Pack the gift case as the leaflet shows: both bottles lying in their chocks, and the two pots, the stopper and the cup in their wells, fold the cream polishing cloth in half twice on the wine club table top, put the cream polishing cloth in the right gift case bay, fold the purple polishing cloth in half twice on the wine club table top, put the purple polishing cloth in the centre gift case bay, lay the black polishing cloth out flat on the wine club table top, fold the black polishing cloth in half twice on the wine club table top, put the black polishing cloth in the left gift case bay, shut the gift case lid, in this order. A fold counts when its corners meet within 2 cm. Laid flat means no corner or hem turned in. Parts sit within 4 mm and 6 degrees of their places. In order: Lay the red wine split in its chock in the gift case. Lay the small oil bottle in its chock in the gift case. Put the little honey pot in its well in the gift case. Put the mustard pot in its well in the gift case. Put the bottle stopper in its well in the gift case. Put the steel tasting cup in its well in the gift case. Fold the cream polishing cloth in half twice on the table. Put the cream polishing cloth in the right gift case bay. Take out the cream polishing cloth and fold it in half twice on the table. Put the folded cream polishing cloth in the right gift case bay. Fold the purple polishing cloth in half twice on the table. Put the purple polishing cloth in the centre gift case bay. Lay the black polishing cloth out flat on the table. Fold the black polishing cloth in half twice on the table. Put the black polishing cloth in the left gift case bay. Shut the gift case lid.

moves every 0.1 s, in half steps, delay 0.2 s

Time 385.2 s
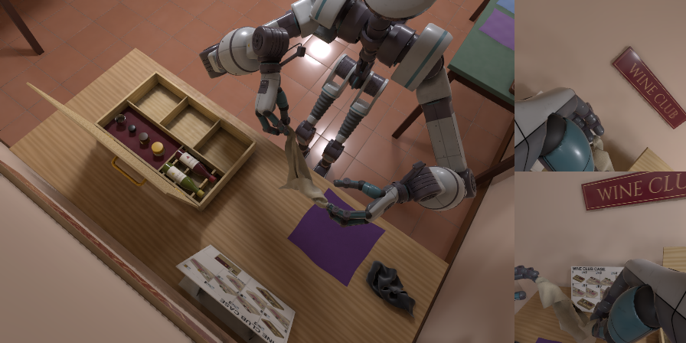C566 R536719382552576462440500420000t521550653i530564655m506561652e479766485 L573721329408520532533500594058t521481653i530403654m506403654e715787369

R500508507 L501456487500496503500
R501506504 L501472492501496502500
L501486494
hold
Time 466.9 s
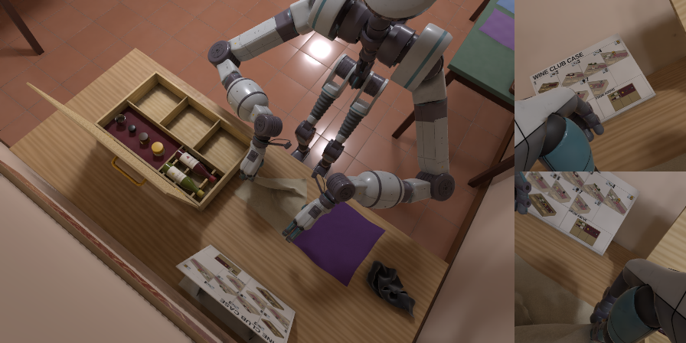C566 R518824384502600494439496420000t521545654i530563655m505559654e485793513 L558818330470594485557530576061t521482653i530401654m506402654e702801373

R486516488503498498500 L485522479
R490512490503500498500 L488518484
R492506493 L493512488
R498502497 L496506495
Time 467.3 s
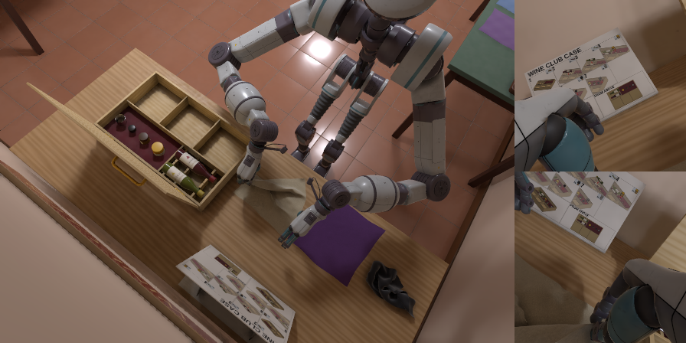C566 R515828381504600496440499420000t521545654i530563655m505559654e485793511 L555823325470594485557530576061t521482653i530401654m506402654e698803374

L499502498
hold
hold
hold
hold
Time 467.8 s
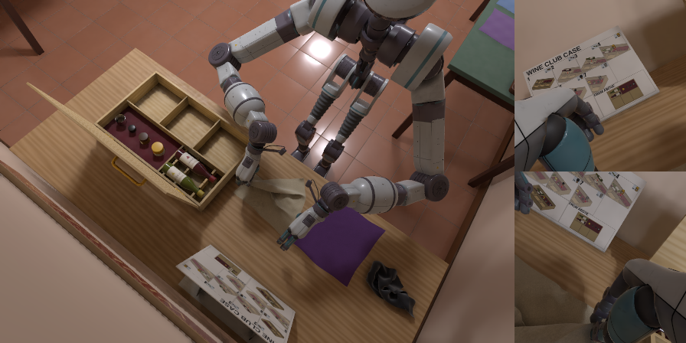C566 R515828381504600497440500420000t521545654i530563655m505559654e486793510 L554824324470594485557531576061t521482653i530401654m506402654e697804374

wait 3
R499500498499500498500 L512496513502500496500
R499500498498502497500 L527490530504498492500e519488496
R500500500498502497500 L540484545505496489500e526484495
R501500502496502495500 L546482556505494486500e525486497
R498500501496504495500 L546488563507492485500e518494501
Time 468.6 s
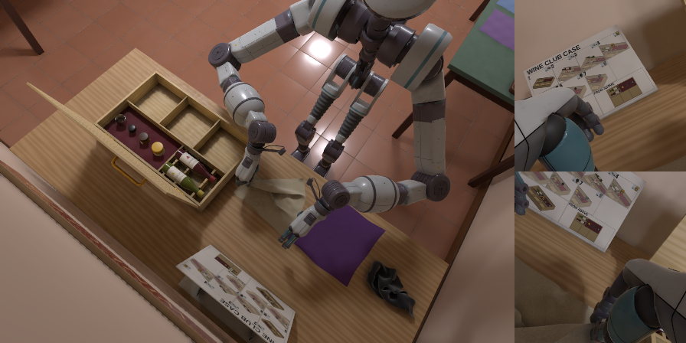C566 R514828380505600496439500420000t521545654i530563655m505559654e486794511 L556823326472595486558528577061t521482653i530401654m506402654e699803374

R497500500496504495500 L540494568508488487500t500499500i500501500m500501500e506502505
R497500500496502495500 L530502572509480488500t500497500i500502500e489516508
R500500500495502494500e497498512 L521510576509476489500t500499500i500501500e472528513
R498502501495504494500 L516514580508474487500t500497500i500502500m500501500e460534517
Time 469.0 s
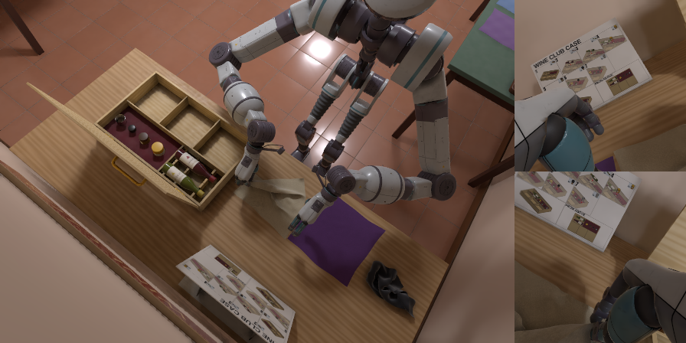C566 R515828381509599494438500422000t521545654i530563655m505559654e486794512 L566821339481597488555521581061t521482653i530401654m506402654e704802374

R498500501495504496500 L516512580508472487500t500494499i500504500m500503499e453536517
R500502503496502495500 L515512581508472487500t500499500i500500501m500501500e447538519
R500502503496502495500 L514516579508472487500t500496500i500502500m500502500e444540521
R497496500494504495500 L511518576506472488500t500503500i500499500m500500501e442538525
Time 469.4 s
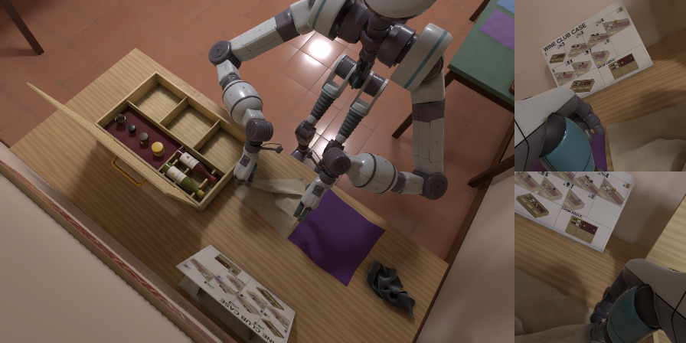C566 R514828380512599490436500423000t521545654i530563655m505559654e486794514 L571823355489599491540513591055t521479653i530404654m506403654e698808378

R500500500495504494500 L510526572507472490500t500502500e447540529
R500500500496502495500 L505530561507476492500
R500502500498502497500 L499532550506480495500e467526522
R500500500498502497500 L498534544505484496500e479474468
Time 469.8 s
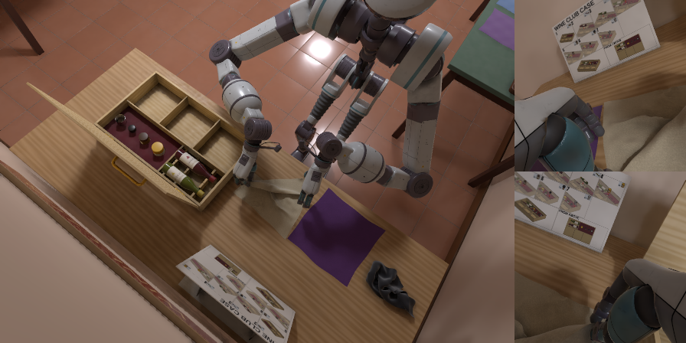C566 R514828381516598487434500424000t521545654i530563655m505559654e486795516 L574827370497600495522506597054t521479653i530404654m506404655e688816383

R500500500498502497500 L497530537503486498500e485418415
L502524523503488498500e484396400
R500502500499500498500 L504514512503492498500e488428437
L504506505e494470475
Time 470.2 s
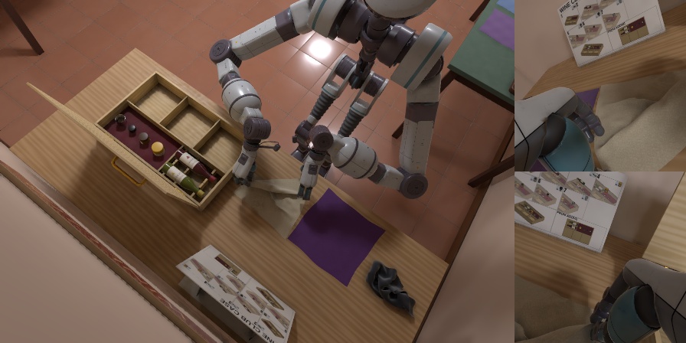C566 R514828381518597485433501425000t521545654i530563655m505559654e486796517 L574834380499600497510503599055t521479653i530404654m506404655e683812378

Le498494494
hold
hold
hold
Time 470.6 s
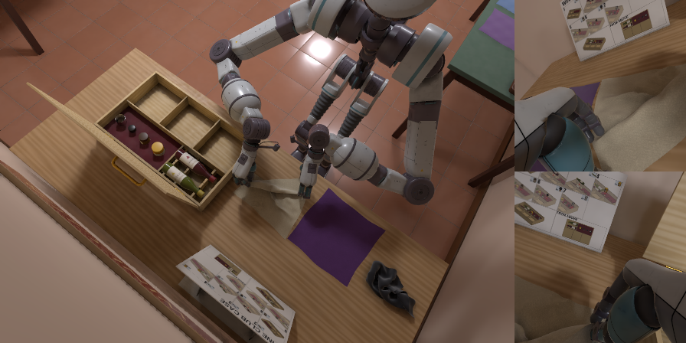C566 R514828381519597485433501425000t521545654i530563655m505559654e486796518 L574836382500600498507502600055t521479653i530404654m506404655e682803370

hold
hold
hold
L499506498
L498514494
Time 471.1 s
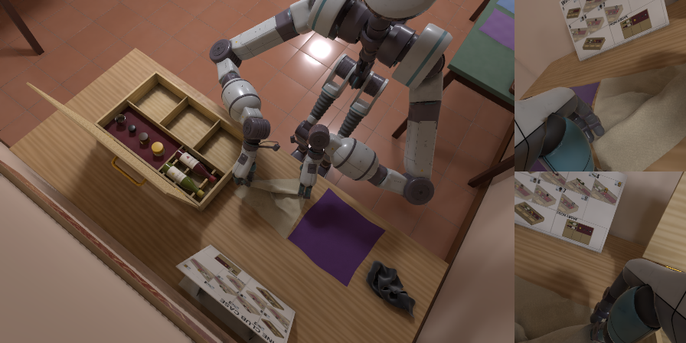C566 R514828381519597484433501425000t521545654i530563655m505559654e486796518 L574835382500600498507502600055t521479653i530404654m506404655e682803370

L497520492
L500518493
L499514496
L500508497
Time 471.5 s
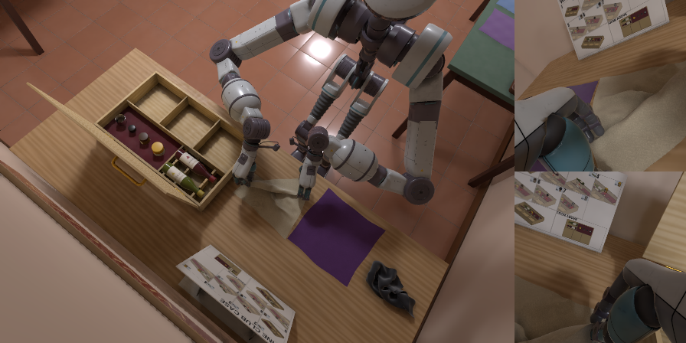C566 R514828381519597484433501425000t521545654i530563655m505559654e486796518 L574838381500600498507502600055t521479653i530404654m506404655e682803370

L500506500
L500506500
L500506500
hold
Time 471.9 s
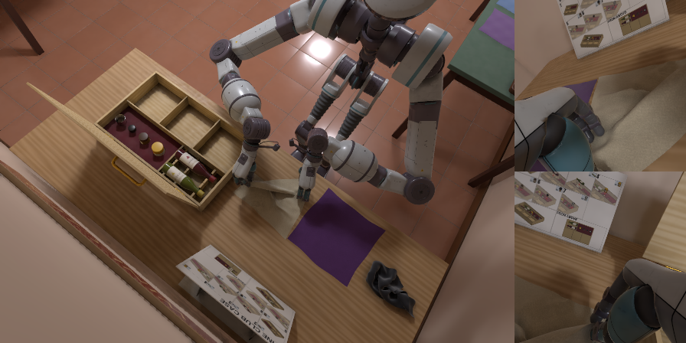C566 R514828381519597484433501425000t521545654i530563655m505559654e486796518 L574840380500600498507502600055t521479653i530404654m506404655e683804371

hold
Lt501499500i500501500m500502499
Lt501496500i500505500m500506499
hold
Li500505500
Lt500496500i500505500m500504500
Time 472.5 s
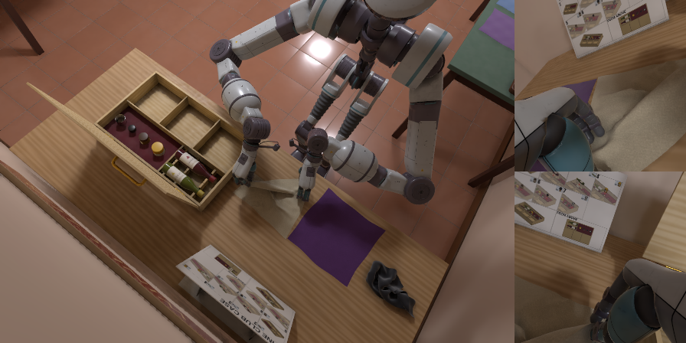C566 R514828381519597484433501425000t521545654i530563655m505559654e486796518 L574840380500600499507501600052t521479653i530406654m506408654e683804371

Lt500496500m500504500
Li500505500
Lt500495500i500505500m500504500
Lm500504500
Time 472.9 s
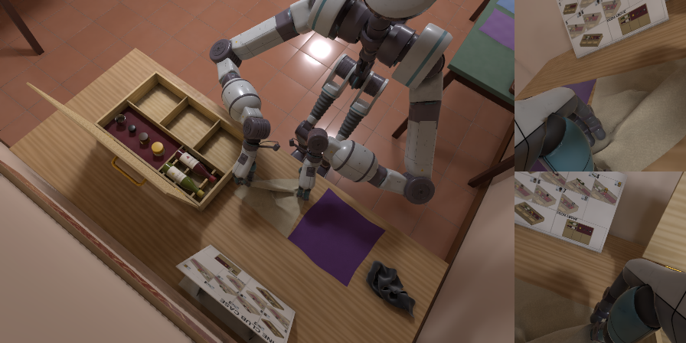C566 R514828381519597484433501425000t521545654i530563655m505559654e486796518 L574840381500600499507501600045t521478653i530412654m506413654e683804371

Lt501495500i500505500
Lt501494500i500505500m500504500
Li500505500m500504500
Lt501494500i500505500
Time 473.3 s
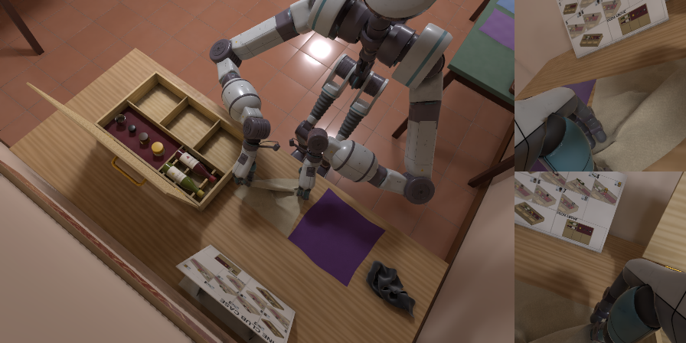C566 R514828381519597484433501425000t521545654i530563655m505559654e486796518 L574840381500600499507501600038t521476653i530417655m506417654e683804371

Lt500494500i500505500m500504501
L500504497t500493500i500505500m500504501
Lt500493500i500505500m500504500
Lt500493500i500505500m500506500
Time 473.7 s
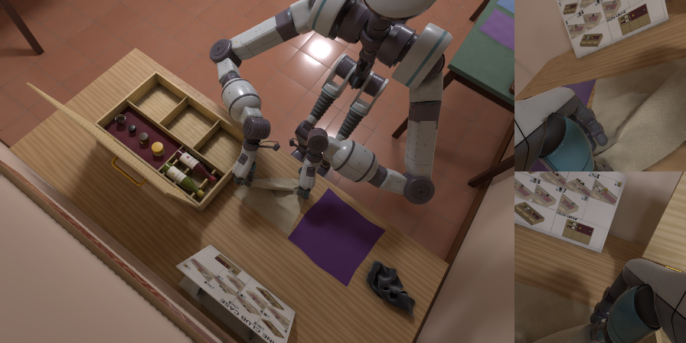C566 R514828381519597484433501425000t521545654i530563655m505559654e486796518 L574840381500600499507501600029t521472654i530423655m506422655e683804371

Lt501493500i500506500m500506500
Lt501492500i500506500m500505500
Lt501492500i500506500m500506500
Lt500491500i500506500m500506500
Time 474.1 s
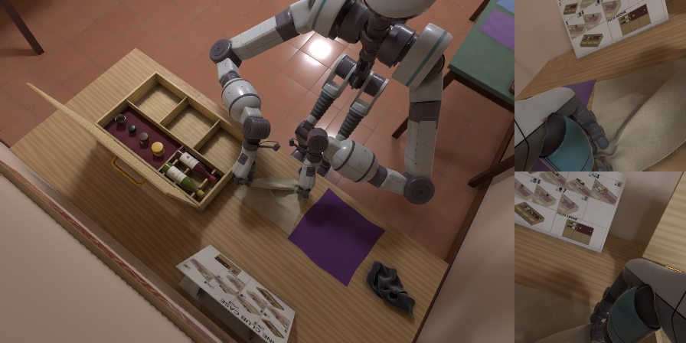C566 R514828381519597484433501425000t521545654i530563655m505559654e486796518 L574840380500600499507501600017t521466654i530429655m506428655e683804371

Lt500491499i500507499m500505500
Lt500490499i500506499m500506500
Lt500491499m500506500
L502504499t500492499
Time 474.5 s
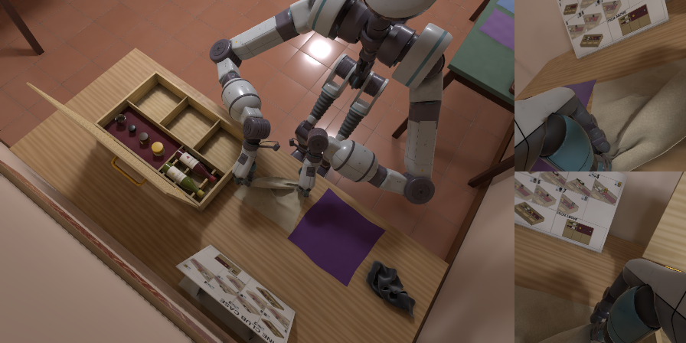C566 R514828381519597484433501425000t521545654i530563655m505559654e486796518 L574840380500600499507501600003t521459654i530437655m506435655e683804371

Lm500503499
Lt501491497i500505498m500503498
Lt501486496i500508497m500505497
Lt501483495i499510496
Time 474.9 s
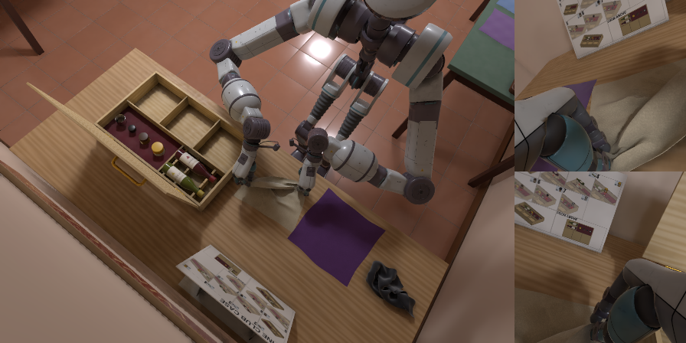C566 R514828381519597484433501425000t521545654i530563655m505559654e486796518 L574840380500600499507501600000t521457655i530437655m506438656e683804371

hold
hold
L500494497500502500500
L501486494498504501500t502485495
L501476492497506500500
